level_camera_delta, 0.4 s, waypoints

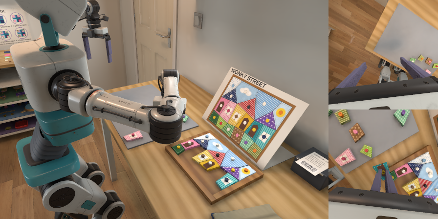R 22 596 790, 0 100 0, 98 0 -18, 12. L -355 406 1211, 0 100 0, 92 0 -40, 128. Base. Camera 1451, 0 52 86, 100 0 0

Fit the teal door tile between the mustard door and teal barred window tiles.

R561500453499447500488 L500500500 B500500500
